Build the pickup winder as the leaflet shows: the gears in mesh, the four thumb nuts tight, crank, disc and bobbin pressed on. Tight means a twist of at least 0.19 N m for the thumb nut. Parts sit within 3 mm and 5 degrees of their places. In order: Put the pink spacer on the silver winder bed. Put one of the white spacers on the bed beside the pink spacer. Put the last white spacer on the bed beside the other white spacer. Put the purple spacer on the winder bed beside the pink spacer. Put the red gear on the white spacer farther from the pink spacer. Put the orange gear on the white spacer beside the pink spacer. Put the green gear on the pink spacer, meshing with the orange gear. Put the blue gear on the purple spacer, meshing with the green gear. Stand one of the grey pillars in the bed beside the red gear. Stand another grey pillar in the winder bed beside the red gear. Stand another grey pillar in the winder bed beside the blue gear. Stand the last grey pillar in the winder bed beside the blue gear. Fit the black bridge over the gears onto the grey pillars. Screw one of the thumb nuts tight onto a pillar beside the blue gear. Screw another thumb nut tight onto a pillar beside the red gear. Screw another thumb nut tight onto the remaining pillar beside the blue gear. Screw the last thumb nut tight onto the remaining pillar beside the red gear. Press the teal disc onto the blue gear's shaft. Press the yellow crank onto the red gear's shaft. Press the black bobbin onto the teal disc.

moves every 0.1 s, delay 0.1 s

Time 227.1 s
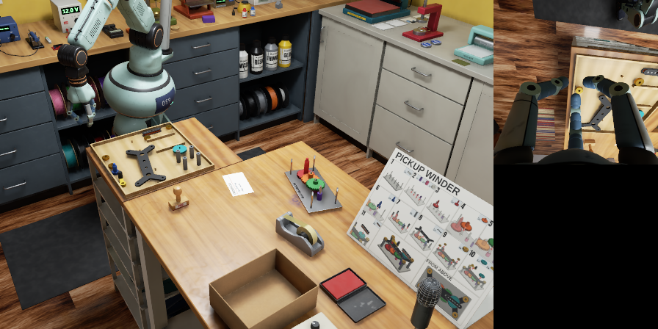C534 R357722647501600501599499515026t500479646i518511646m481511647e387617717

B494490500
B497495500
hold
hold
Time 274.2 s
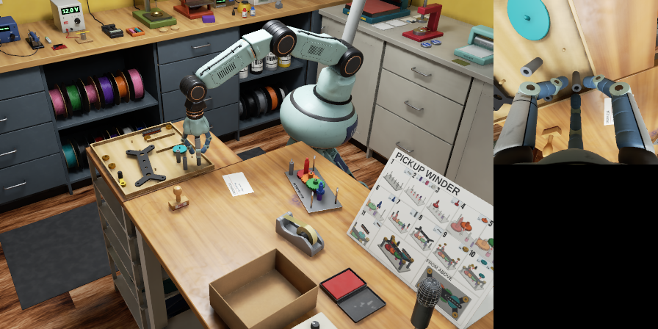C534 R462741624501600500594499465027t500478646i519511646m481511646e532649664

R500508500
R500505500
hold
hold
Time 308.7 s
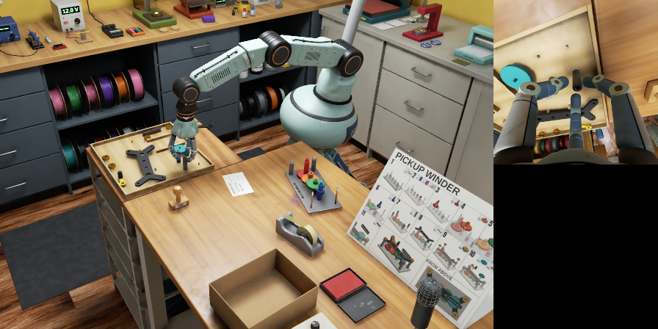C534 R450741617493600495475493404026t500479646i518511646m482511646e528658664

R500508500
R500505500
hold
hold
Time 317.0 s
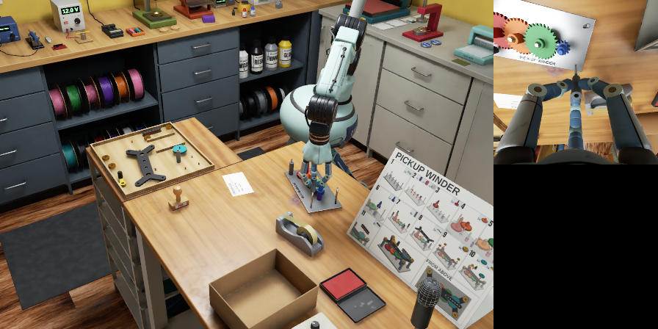C534 R558726561499600500495500400010t500487646i512507646m488506646e587634638

hold
R500501499
R500502499m509497496
R500503499
R500503500
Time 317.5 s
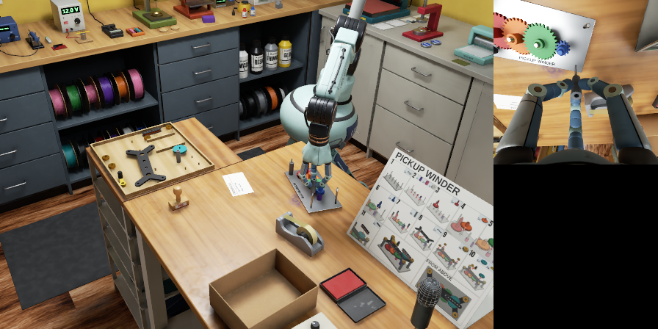C534 R558727561499600500495500400010t500487646i512507646m488507646e587635638

R500503500
R500503500
R500503500
R500503500
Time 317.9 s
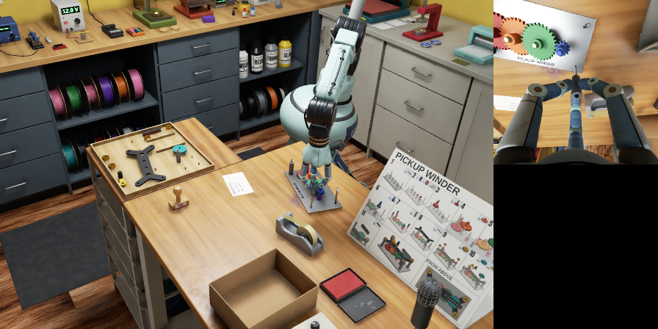C534 R558729561499600500495500400011t500488646i512507646m488507646e587635638

R500504500
R500504500
hold
hold
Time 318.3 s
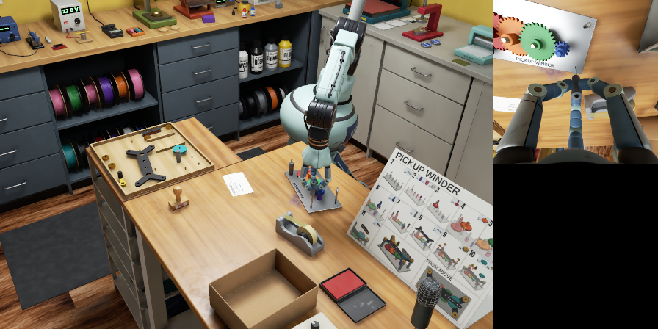C534 R558730561499600500495500400011t500488646i512507646m488507646e587636637

hold
R500502500
R500504500
R500505500
R500505500
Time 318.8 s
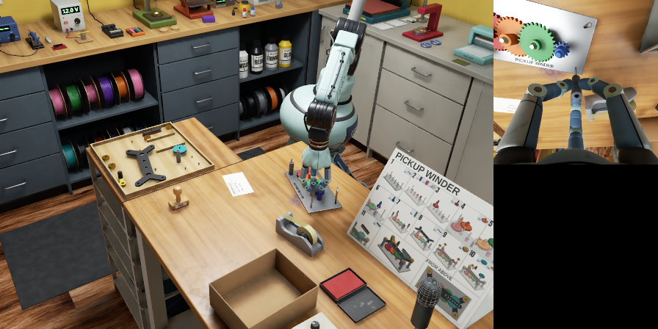C534 R558731561499600500495500400011t500488646i512507646m488507646e587636637

R500506500
R500508500
R500509500
R500510500i490497495
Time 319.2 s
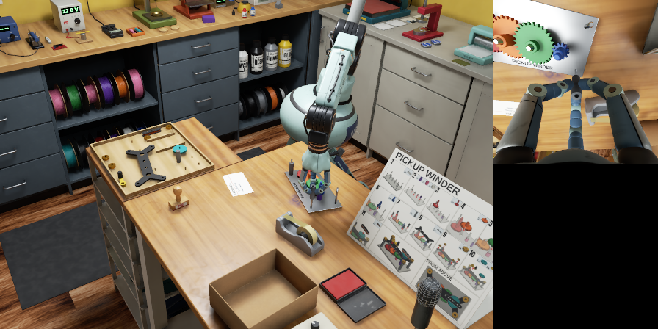C534 R558734561499600500495500400011t500487646i512507646m488507646e587637636

R500510500
R499509499
R500509500
R500509500
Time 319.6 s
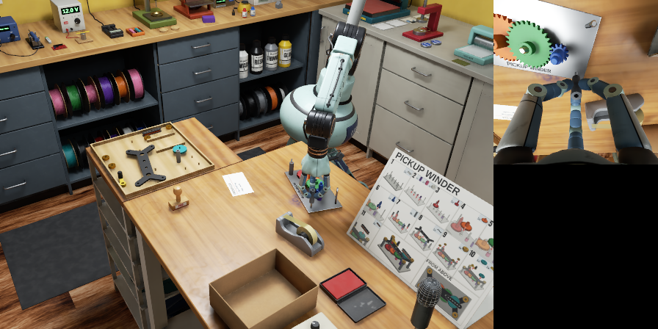C534 R558738561499600500495500400010t500487646i512507646m488507646e586639635

R500510500
R499509500
R499506500
R500503500
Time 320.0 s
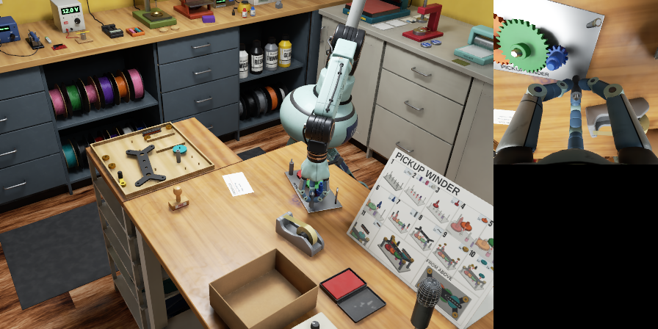C534 R558742561499600500495500400011t500487646i512507646m488507646e586641634

R500502500
R500503500
hold
hold
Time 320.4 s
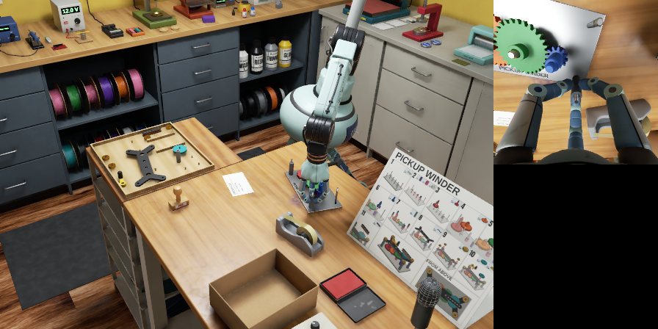C534 R558743561499600500495500400011t500487646i512507646m488507646e586641634

hold
Rt500502499i495498498m505498498
Rt500499500i499500500m501500500
Rt500498500i502501500m498501500
Rt500496500i503502500m496502500
Rt500494500i505503500m495503500
Rt500494500i505503500m495503500
Rm497502500
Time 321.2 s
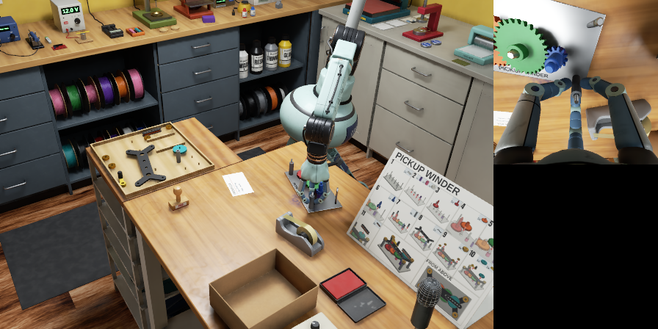C534 R558743561499600500495500400021t500482646i516509646m484509646e586641634

hold
hold
hold
R500495500
R500489499
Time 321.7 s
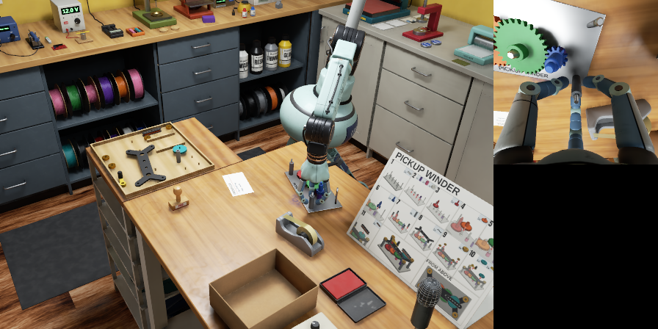C534 R558743561499600500495500400026t500479646i519511646m482510646e586641634

R500482500
R501477501
R500474500
R499475500
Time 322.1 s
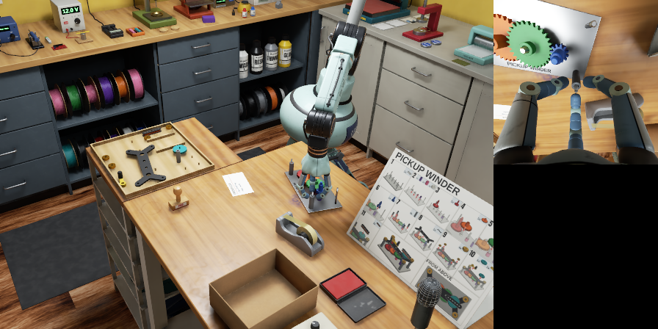C534 R558736561499600499495499400026t500479646i519511646m482510646e587638636

R498480499
R499487500
R500494500
hold
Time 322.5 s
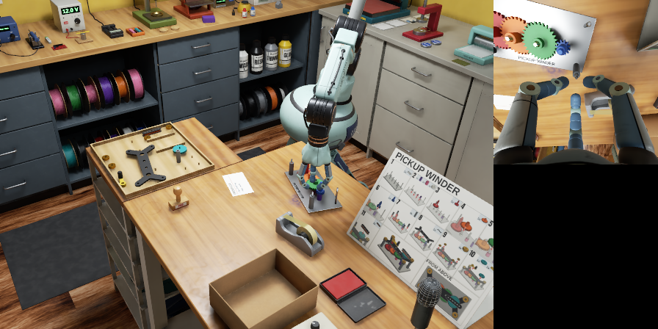C534 R558727561499600499495499400026t500479646i519511646m482510646e587635638

hold
hold
R492499505
R482498511
R470495518
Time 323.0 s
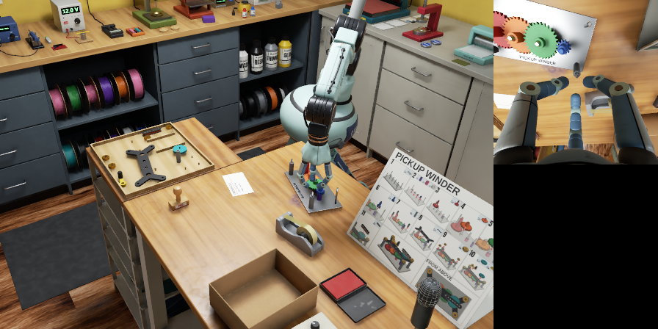C534 R555727562499600500495499400026t500479646i519511646m482510646e585633639

R461493524
R457493527
R457495527
R458496527
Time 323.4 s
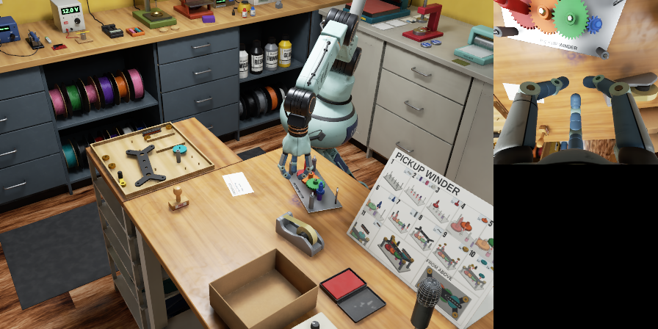C534 R541724571499600499495499400026t500479646i519511646m482510646e580630643

R459497528
R458499529500501501500
R458502530500502501500
R459503530500502501500
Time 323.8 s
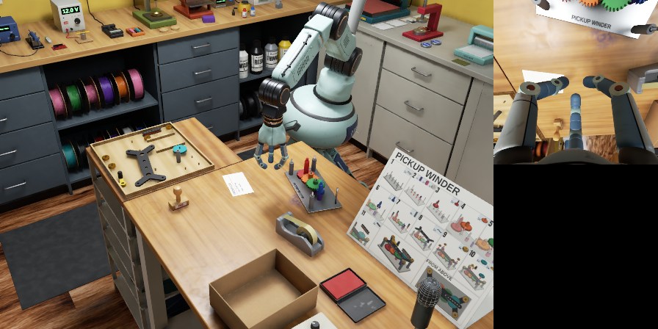C534 R523723583499600499494499400026t500479646i519511646m482510646e571627649

R460502528499502502500
R460501527499503502500
R460501526500503501500
R459501527500503501500
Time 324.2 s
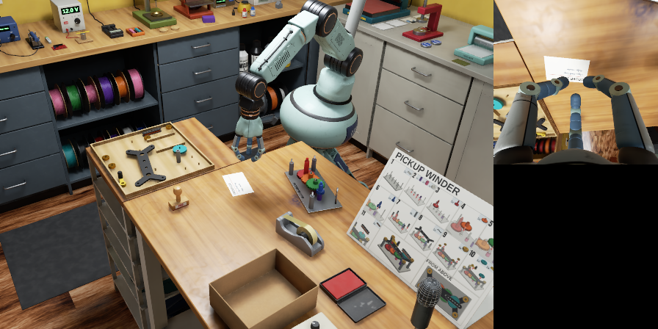C534 R503724597497600498490498401026t500479646i519511646m482510646e560627655

R458501529499503501500
R458502530499503502500
R458502528
R458503527500502501500
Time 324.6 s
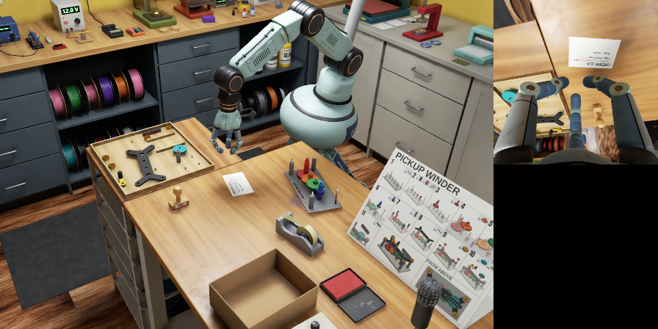C534 R487724607496600497486496401026t500479646i519511646m482511646e552629659

R458503527499503501500
R458503528499503502500
R459503528499503502500
R459503528
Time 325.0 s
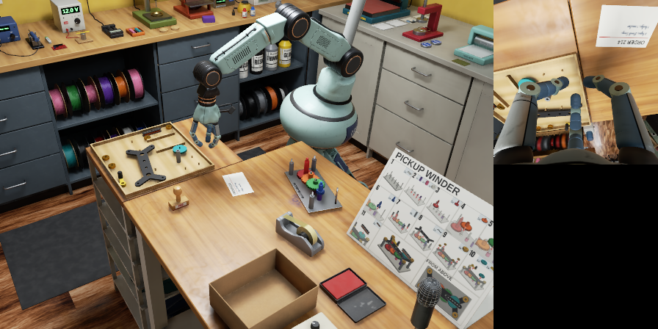C534 R468726619495600496483495402026t500479646i519511646m482511646e542634665

R461504526499502501500
R470508516
R481511506500501501500
R486512500
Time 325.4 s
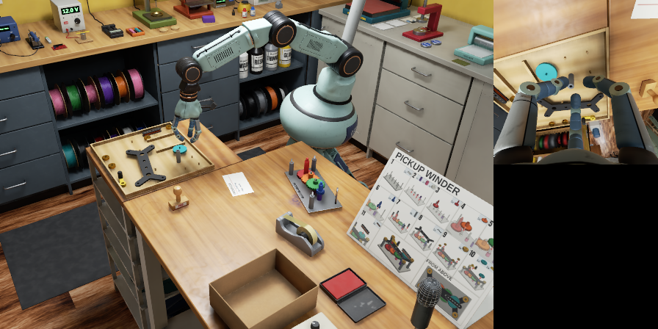C534 R452728629494600495480494402026t500479646i519511646m482511646e531643670

R486512499
R486512499
R487512499
R492508499
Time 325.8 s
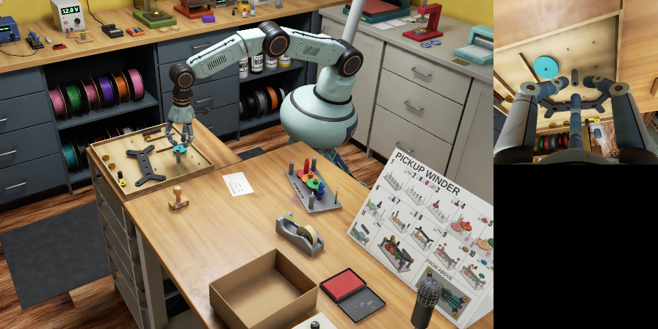C534 R445734629493600495480494402026t500479646i519511646m482511646e525655670

R498504500
R500501500
R500501500
hold
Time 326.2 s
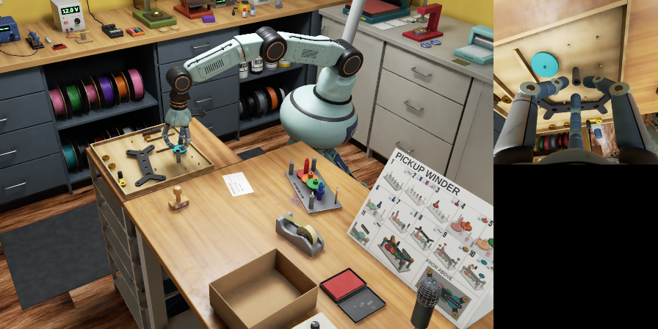C534 R444735629493600495480494402026t500479646i519511646m482511646e525656670

R500501500
hold
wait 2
R499504500
R498509499
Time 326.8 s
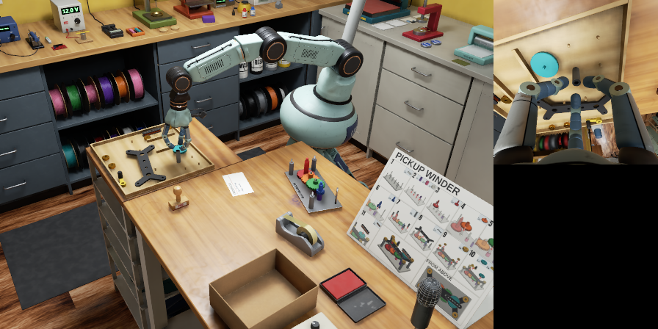C534 R444736629493600495480494402026t500479646i519511646m482511646e525657670

R498510499
R499509500
R499509500
R500510500
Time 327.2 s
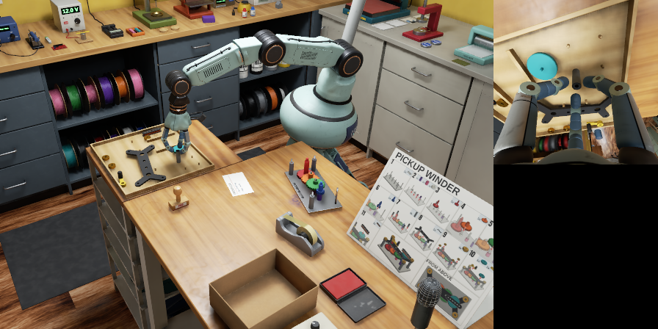C534 R443739629493600495480494402026t500479646i519511646m482511646e524659670

R500509500
R500507500
R500504500
hold
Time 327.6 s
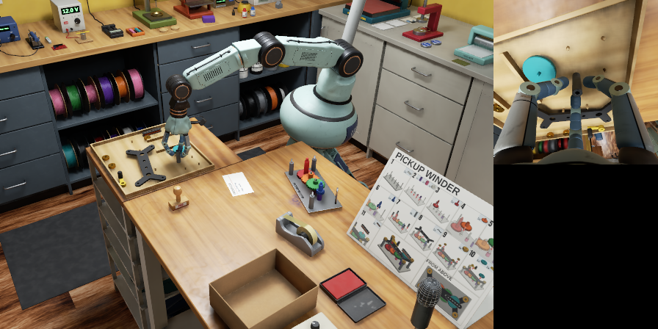C534 R443743629493600495480494402026t500479646i519511646m482511646e523661669

hold
R500500500
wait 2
R500502499
R500503498
R500503498
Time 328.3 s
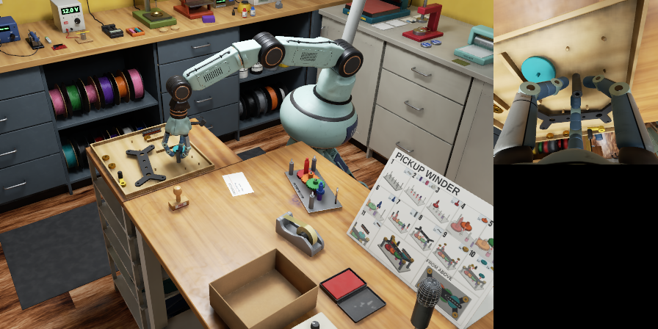C534 R443744629493600495480494402026t500479646i519511646m482511646e523661669

hold
hold
hold
Rt500509500i492495500m504498500
hold
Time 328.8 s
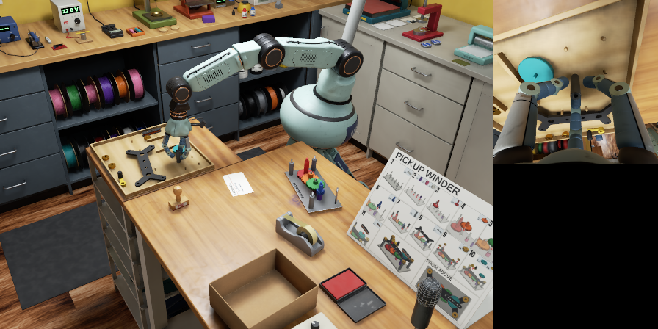C534 R443745628493600495480494402026t500479646i519511646m482510646e523662669

Rt500504500i496498500
Rt500502501i496498500m504498500
Ri498499500m504498500
Rm504498500
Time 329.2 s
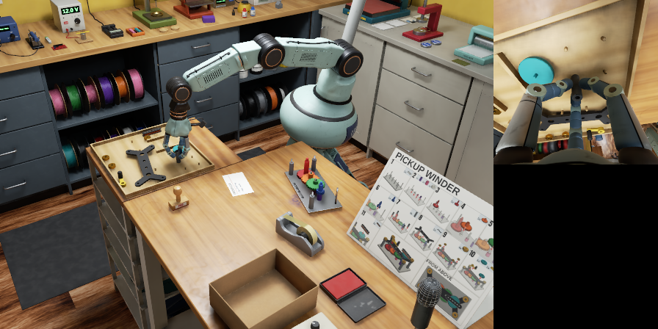C534 R443745628493600495480494402013t500487647i512507647m486508647e523662669

Rt500502498i496498498m503498498
Rt500505497i492496496m507496496
Rt500507496i490495494m508495495
hold
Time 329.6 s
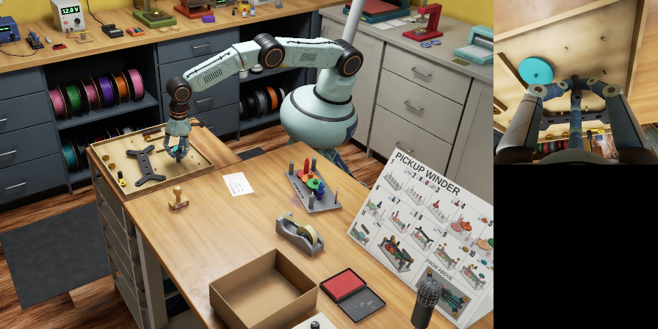C534 R443745628493600495480494402011t500487646i511506647m487507646e523662669

Rm509495495
R500499500
R500497500
R500495500
